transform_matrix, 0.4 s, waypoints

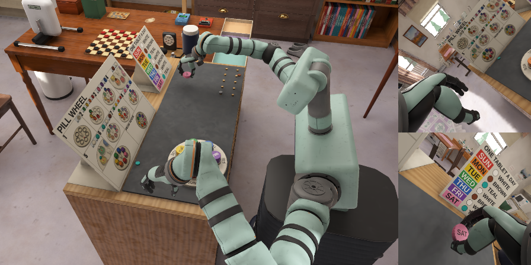R 632 -416 66, 0 0 -100, 98 -22 0, 34, tips 13 15 104, 18 62 105, 3 62 106. L 510 299 210, 0 0 -100, -100 7 0, 45, tips 13 -11 105, 18 -69 106, 3 -68 105. Camera 325 713 881, 15 -68 -72, -98 -22 1
right matrix: 0.221 0.975 0.002 0.632 0.975 -0.221 -0.002 -0.416 -0.001 0.002 -1.000 0.066; gripper: 0.034; thumb: 0.013 0.015 0.104; index: 0.018 0.062 0.105; middle: 0.003 0.062 0.106
left matrix: -0.071 -0.997 -0.005 0.510 -0.997 0.071 -0.003 0.299 0.003 0.004 -1.000 0.210; gripper: 0.045; thumb: 0.013 -0.011 0.105; index: 0.018 -0.069 0.106; middle: 0.003 -0.068 0.105

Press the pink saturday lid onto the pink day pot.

right matrix: -0.003 1.000 0.000 0.598 1.000 0.003 0.003 -0.335 0.003 0.000 -1.000 0.089; gripper: 0.018; thumb: 0.014 0.029 0.102; index: 0.018 0.053 0.104; middle: 0.003 0.057 0.104
left matrix: -0.071 -0.997 -0.005 0.510 -0.997 0.071 -0.003 0.299 0.004 0.004 -1.000 0.209; gripper: 0.046; thumb: 0.013 -0.010 0.105; middle: 0.003 -0.069 0.106
